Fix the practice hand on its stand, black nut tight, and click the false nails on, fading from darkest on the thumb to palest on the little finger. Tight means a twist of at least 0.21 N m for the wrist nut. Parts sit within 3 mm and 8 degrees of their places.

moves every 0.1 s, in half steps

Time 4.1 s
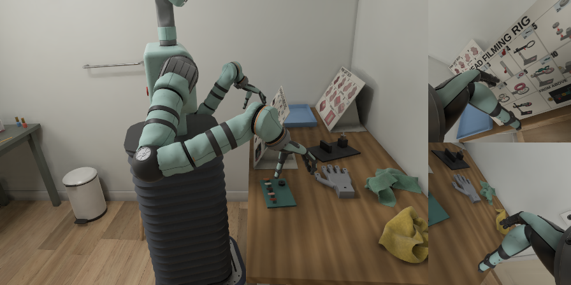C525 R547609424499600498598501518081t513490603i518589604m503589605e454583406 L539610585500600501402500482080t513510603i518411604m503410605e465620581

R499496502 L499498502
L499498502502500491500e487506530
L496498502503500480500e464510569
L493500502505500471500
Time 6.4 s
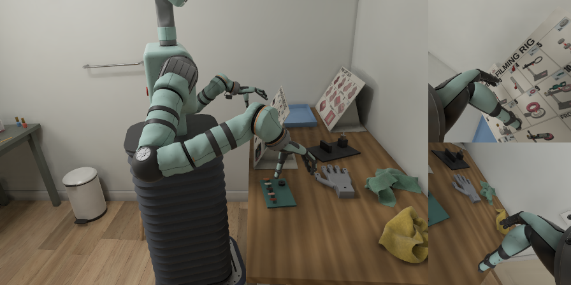C525 R546609424499600499598501518081t513490603i518589604m503589605e454583406 L542606582546588507412547491080t513510603i518411604m503410605e449619613

L536452457510534465500e542468573
L532448449513542460500e548456585
L524448443515550458500e556442594
L512454439519558459500e558422601
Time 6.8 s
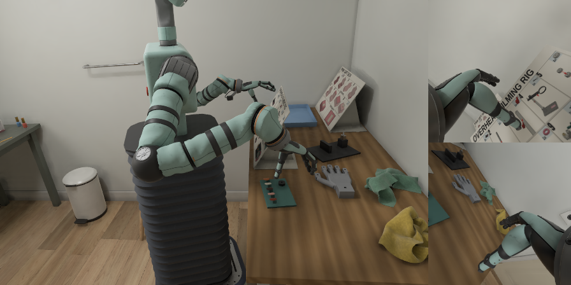C525 R547609424499600499598501518081t513490603i518589604m503589605e454583406 L549595570570571498431569522080t513510603i518411604m503410605e460610630

L497468442524566463500e556402601
L481484452527572468500e550384599
L465504473534574476500e540368592
L454524504541574489500e525352582
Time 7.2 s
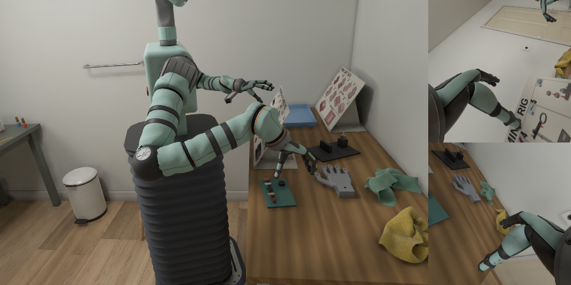C525 R547609424499600499598501518081t513490603i518589604m503589605e454583406 L546591559578556473472571564080t513510603i518411604m503410605e471586651

L447536540546570500500e507344569
L443542577549562512500
L440540610553552523500
L436526635550538531500e454356520
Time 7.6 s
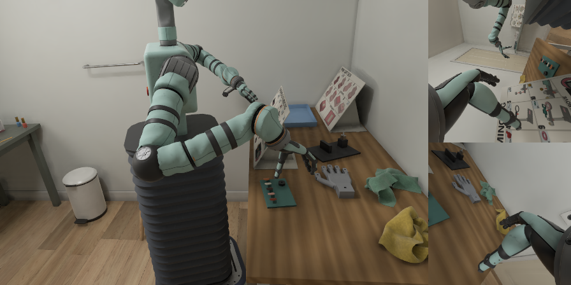C525 R547609424499600498598501518081t513490603i518589604m503589605e454583406 L533601574558573464505541591080t513510603i518411604m503410605e469552663

L432512650547526537500
L427498653544514542500
L421482644537504541500
L420472630529496540500
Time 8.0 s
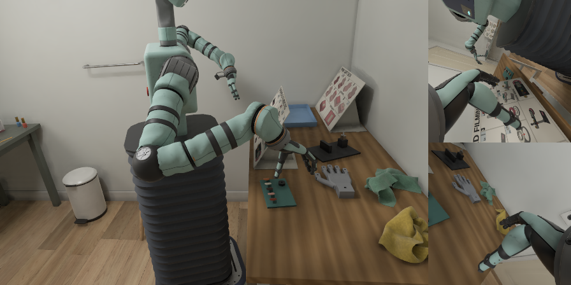C525 R547609424499600498598501518081t513490603i518589604m503589605e454583406 L516602606531594485509513599080t513510603i518411604m503410605e451528663

L421470608523490538500
L427470585517488533500e436464481
L437472565512488527500e445480483
L453478544507490521500e457490487
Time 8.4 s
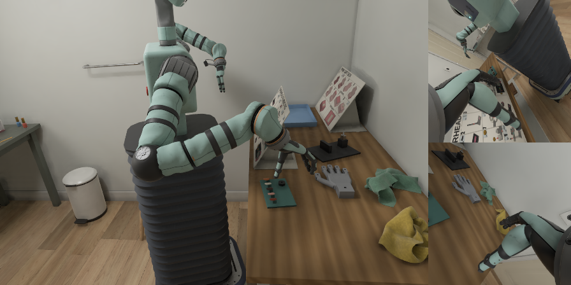C525 R546609424499600498598501518081t513490603i518589604m503589605e454583406 L500595626509600499498501600080t513510603i518411604m503410605e436520659

L466486527503494515500
L482490514501496508500
hold
hold
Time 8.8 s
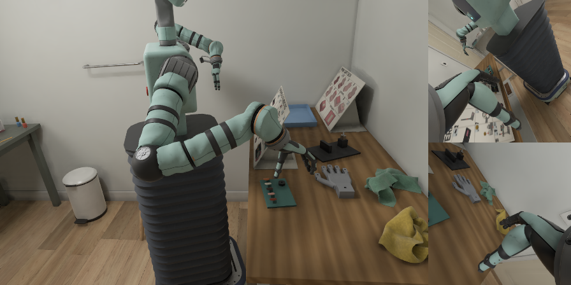C525 R546609424499600498598501518081t513490603i518589604m503589605e454583406 L495594630502600500494500600080t513510603i518411604m503410605e432519657

hold
hold
hold
L501498498
hold
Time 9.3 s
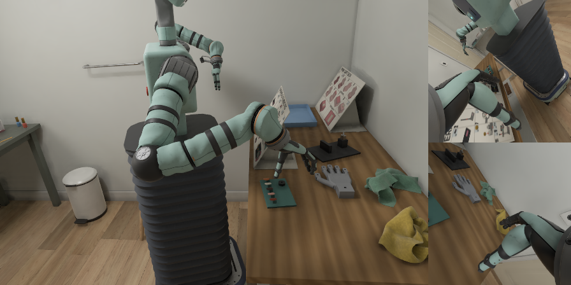C525 R546609424499600498598501518081t513490603i518589604m503589605e454583406 L495594630502600500495500600080t513510603i518411604m503410605e432519657

hold
hold
B500500497
B500501492
B500501485
